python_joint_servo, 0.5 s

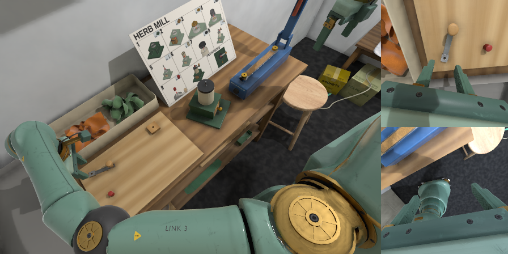R joints 137 55 -101 119 154 -118 103, 424 -238 245, 0 0 -100, 0 -100 0, 110. L joints 93 68 -80 53 121 -107 -77, 513 624 70, 0 0 -100, -99 11 0, 42. Torso joints 229. Base. Camera 158 376 641, 47 -19 -86, -48 -87 -7
right.servo_j([2.383, 0.962, -1.762, 2.079, 2.692, -2.052, 1.796])
right.gripper.move(0.110)
left.servo_j([1.625, 1.191, -1.396, 0.931, 2.112, -1.871, -1.345])
left.gripper.move(0.042)
torso.move(0.229)
base.move(0.000, 0.000, 0.000)

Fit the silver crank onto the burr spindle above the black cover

left.servo_j([1.594, 1.181, -1.393, 0.920, 2.096, -1.831, -1.367])
left.gripper.move(0.037)
